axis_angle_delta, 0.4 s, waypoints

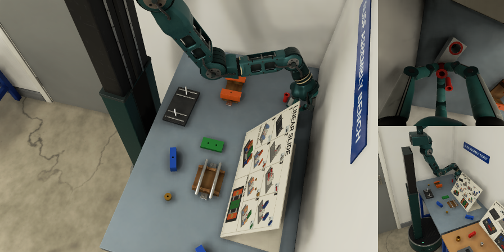R 535 152 64, 0 0 -100, -99 12 0, 15, tips 0 -14 152, 14 8 152, -14 8 152. Base. Camera 490 -681 1128, -25 48 -84, 92 38 -6

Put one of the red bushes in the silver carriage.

position: 0.0 0.0 0.0; gripper: 2.3; thumb: 0.0 -0.6 -0.1; index: 0.5 0.3 -0.1; middle: -0.5 0.3 -0.1
base: 0.0 0.0 0.0
